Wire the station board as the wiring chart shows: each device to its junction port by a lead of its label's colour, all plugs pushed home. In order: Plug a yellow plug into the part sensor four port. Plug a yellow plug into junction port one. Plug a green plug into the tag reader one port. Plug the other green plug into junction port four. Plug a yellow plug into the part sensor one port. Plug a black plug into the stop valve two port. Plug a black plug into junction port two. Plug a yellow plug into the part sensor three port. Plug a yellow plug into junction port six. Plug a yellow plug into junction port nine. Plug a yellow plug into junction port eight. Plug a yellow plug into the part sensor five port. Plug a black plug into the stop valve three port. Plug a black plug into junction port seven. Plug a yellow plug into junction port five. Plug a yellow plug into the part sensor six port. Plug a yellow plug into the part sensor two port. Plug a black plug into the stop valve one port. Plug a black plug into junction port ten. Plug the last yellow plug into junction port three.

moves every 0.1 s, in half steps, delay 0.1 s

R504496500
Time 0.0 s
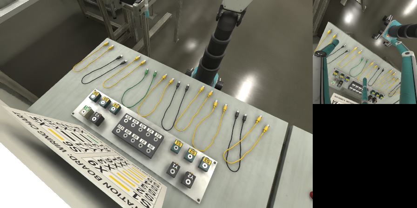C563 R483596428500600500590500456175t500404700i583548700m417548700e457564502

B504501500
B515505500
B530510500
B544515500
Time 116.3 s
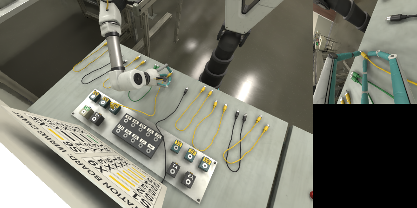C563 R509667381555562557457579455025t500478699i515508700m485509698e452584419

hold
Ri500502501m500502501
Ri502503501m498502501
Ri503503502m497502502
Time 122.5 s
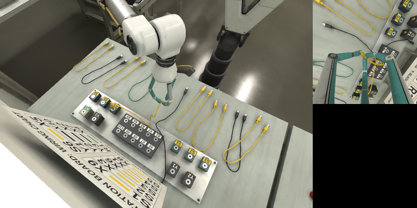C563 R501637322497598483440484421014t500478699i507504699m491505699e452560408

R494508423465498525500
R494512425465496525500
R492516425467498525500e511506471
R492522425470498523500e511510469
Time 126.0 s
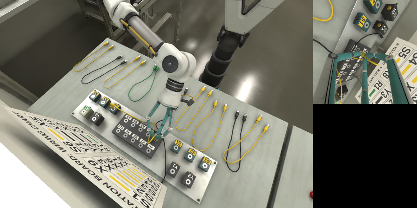C563 R494649292470574439461433437014t500478699i507504699m491505699e456567396

R502500500
R504502500
hold
R504504502
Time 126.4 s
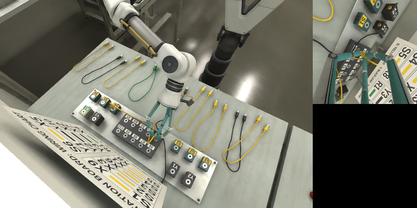C563 R494649292470574439461433437014t500478699i507504699m491506699e456568396

hold
R502502500
R502498500
hold
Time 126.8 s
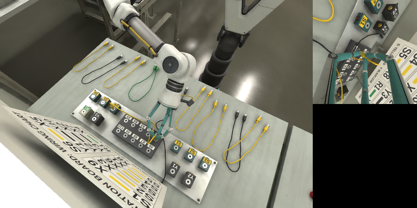C563 R494650292470574439461432437015t500478699i507505699m491506699e456568396

hold
hold
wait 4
R504500502
R504502502
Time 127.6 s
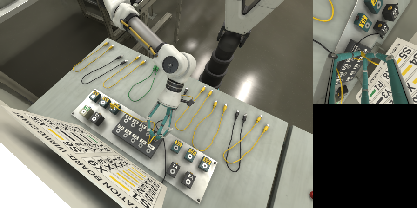C563 R494650292470574439461433437015t500478699i507505699m491506699e456568396

R504504502
hold
R502506500
R502506502
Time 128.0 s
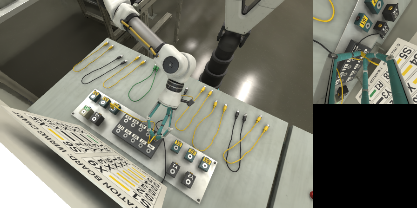C563 R494650292470573439461432437015t500478699i507506699m491507699e456568396

R502506502
R504506504
R504508502
hold
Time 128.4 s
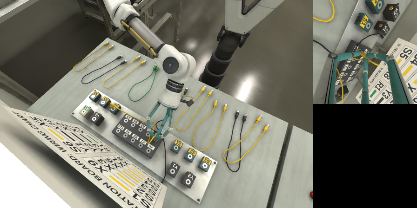C563 R494651293470573439461432438016t500478699i507507699m491508699e456568396

R504506502
R504506502
R504508504
hold
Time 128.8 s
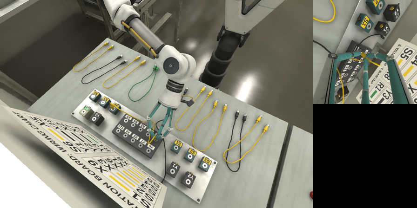C563 R494651293470573439461432438016t500478699i507507699m492509699e456569396

R502508504
R502510502
hold
R504510502
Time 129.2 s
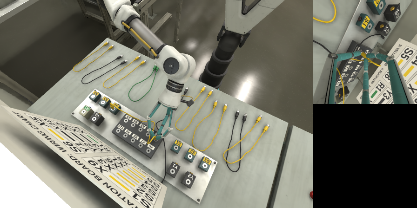C563 R494652293470573439461432438018t500478699i507508699m492510699e456569396

R504510502
R504512502
R504512502
R502514502
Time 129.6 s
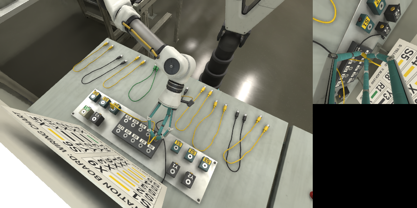C563 R494652293470573439461432438019t500478699i507509699m492511699e456570396

Ri494496498m505495498
R502514504
R502514504
R502514504
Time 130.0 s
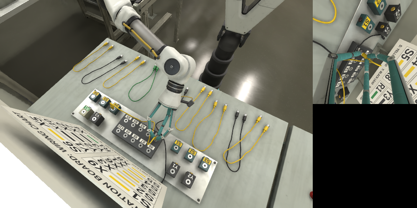C563 R494653293470573439461432438021t500478699i508511699m491513699e456570396

hold
hold
hold
hold
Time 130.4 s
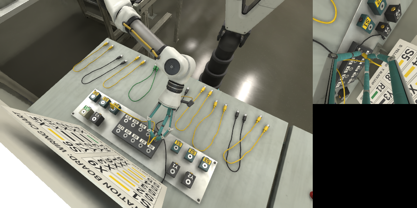C563 R494653293470573438461432438022t500478699i508512699m492513699e456570396

hold
hold
R500512502
hold
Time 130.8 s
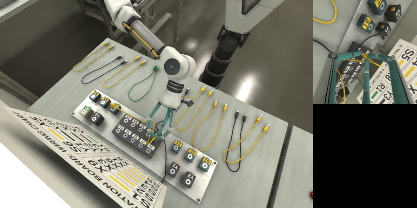C563 R494653293470573438461432438022t500478699i508512699m492513699e456570396

hold
hold
hold
hold
